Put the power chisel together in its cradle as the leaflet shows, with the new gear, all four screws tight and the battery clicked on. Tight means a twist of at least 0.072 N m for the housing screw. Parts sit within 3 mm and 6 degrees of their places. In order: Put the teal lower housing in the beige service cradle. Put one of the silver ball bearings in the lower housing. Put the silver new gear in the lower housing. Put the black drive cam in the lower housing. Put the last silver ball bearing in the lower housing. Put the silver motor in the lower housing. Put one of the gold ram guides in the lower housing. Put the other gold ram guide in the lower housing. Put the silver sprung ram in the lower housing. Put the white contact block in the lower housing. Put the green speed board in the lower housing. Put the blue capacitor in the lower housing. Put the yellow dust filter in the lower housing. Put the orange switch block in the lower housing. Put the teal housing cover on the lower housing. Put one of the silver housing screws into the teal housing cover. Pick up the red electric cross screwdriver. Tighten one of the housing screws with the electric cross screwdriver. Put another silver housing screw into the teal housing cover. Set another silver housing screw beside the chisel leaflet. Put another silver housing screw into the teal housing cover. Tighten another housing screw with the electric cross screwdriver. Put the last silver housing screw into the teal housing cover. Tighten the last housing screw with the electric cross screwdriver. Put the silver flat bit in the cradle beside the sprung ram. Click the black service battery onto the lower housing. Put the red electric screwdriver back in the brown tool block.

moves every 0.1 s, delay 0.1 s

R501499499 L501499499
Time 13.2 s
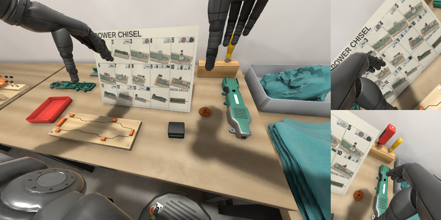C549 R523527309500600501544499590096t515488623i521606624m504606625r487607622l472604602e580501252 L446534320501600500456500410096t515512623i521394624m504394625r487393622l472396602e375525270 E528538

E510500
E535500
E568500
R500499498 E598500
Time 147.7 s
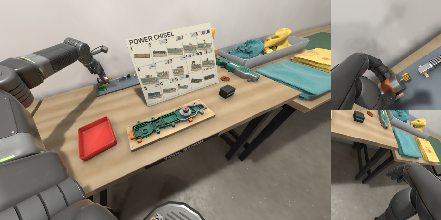C546 R602544241500600500521500598096t515488623i521606624m504606625r487607622l472604602e623546164 L394579404500600500540500408027t515473624i524432625m507431625r490458557l478458551e394530303 E529535

L501484499
L501490499
hold
hold
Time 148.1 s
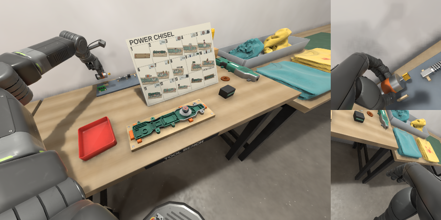C546 R602544241500600500521500598096t515488623i521606624m504606625r487607622l472604602e623547164 L394574404500600500540500408027t515473624i524432625m507431625r490457556l478458551e395528303 E529535

hold
L502488494
L504478487
L508474476
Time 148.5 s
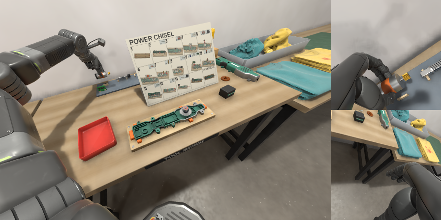C546 R602544241500600500521500598096t515488623i521606624m504606625r487607622l472604602e623546163 L395569401500600501539500408027t515473624i524432625m507431625r490457556l478458551e393527301 E529535

L512478466500499499500
L515486460
L517493458
L519495458
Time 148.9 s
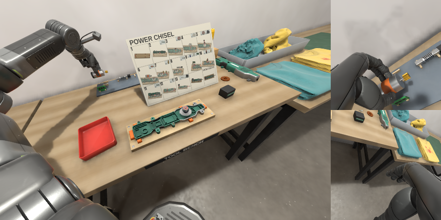C546 R602544241500600500521500598096t515488623i521606624m504606625r487607622l472604602e623547164 L401564387501600501540501408027t515473624i524432625m507431625r490457556l478458551e383532292 E529535

L520494459
L520493459
L521494458
L521495458
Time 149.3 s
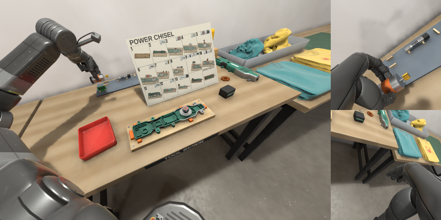C546 R602544241500600500521500598096t515488623i521606624m504606625r487607622l472604602e623547164 L409562370501600502540501408026t515473624i524432625m507432625r490457556l478458551e378546288 E529535

L522497459
L523498460
L525498461499500501500
L528498465
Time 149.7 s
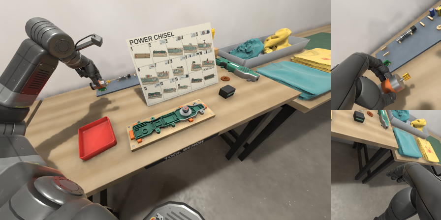C546 R602544241500600500521500598096t515488623i521606624m504606625r487607622l472604602e623547164 L419561354500600502540502409026t515473624i524432625m507432625r490457556l478458551e378555288 E529535

L532499468498499501500
L535499469
L535499468498499501500e503463499
L535499468498499501500
